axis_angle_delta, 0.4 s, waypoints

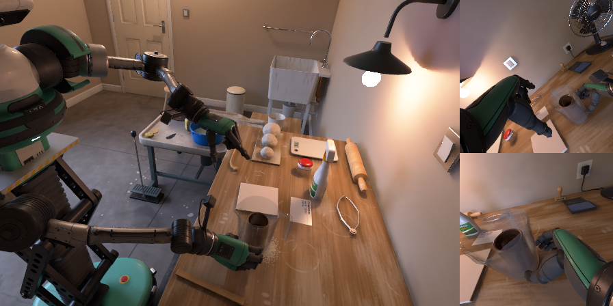R 675 3 50, 25 70 -67, 94 -34 0, 62, tips 15 9 125, 21 86 125, 4 85 125, -12 86 122, -28 88 110. L 588 114 267, 41 -10 -91, -88 21 -42, 68, tips 15 10 124, 15 -102 125, 6 -43 74, -10 -40 66, -22 -39 60. Camera 699 -485 684, -16 82 -55, 97 22 6

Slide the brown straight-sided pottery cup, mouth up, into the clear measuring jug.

right position: 0.0 0.4 0.0; rotation: -0.22 0.27 0.94 0.1; gripper: 6.2; thumb: 0.0 0.0 0.0; index: 0.0 -0.1 0.0; middle: 0.0 0.0 0.0; little: 0.0 0.1 0.0
left position: 0.0 0.0 0.0; thumb: 0.0 0.0 0.0; index: 0.0 -0.1 0.0; middle: 0.0 0.0 0.0; ring: 0.0 0.0 0.0; little: 0.0 0.0 0.0
